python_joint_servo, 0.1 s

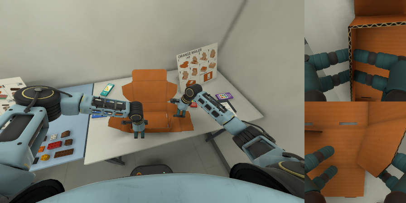R joints 29 37 -39 90 58 -84 32, 478 -194 36, 2 26 -97, 100 -4 0, 61, tips 19 -38 120, 19 39 120, -19 38 120, -19 -38 120. L joints 81 24 -115 106 75 -65 -96, 356 50 38, -4 -1 -100, 100 -4 -4, 0, tips 19 3 105, 19 -10 106, -19 -10 105, -19 3 104. Torso joints 760. Base. Head -4 54. Camera 125 -6 651, 59 -4 -81, -7 -100 0
right.servo_j([0.500, 0.641, -0.680, 1.566, 1.005, -1.466, 0.559])
right.gripper.move(0.061)
right.move_thumb(0.019, -0.038, 0.120)
right.move_index(0.019, 0.039, 0.120)
right.move_middle(-0.019, 0.038, 0.120)
right.move_ring(-0.019, -0.038, 0.120)
left.servo_j([1.407, 0.414, -2.010, 1.843, 1.309, -1.133, -1.673])
left.gripper.move(0.000)
left.move_thumb(0.019, 0.003, 0.105)
left.move_index(0.019, -0.010, 0.106)
left.move_middle(-0.019, -0.010, 0.105)
left.move_ring(-0.019, 0.003, 0.104)
torso.move(0.760)
base.move(0.000, 0.000, 0.000)
head.move(-0.070, 0.937)

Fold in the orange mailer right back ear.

right.servo_j([0.529, 0.595, -0.731, 1.635, 0.981, -1.507, 0.674])
right.gripper.move(0.060)
right.move_index(0.019, 0.038, 0.120)
right.move_ring(-0.019, -0.039, 0.120)
left.servo_j([1.399, 0.407, -2.015, 1.829, 1.303, -1.127, -1.675])
left.move_thumb(0.019, -0.004, 0.101)
left.move_index(0.019, 0.003, 0.096)
left.move_middle(-0.019, 0.000, 0.098)
left.move_ring(-0.019, -0.005, 0.099)
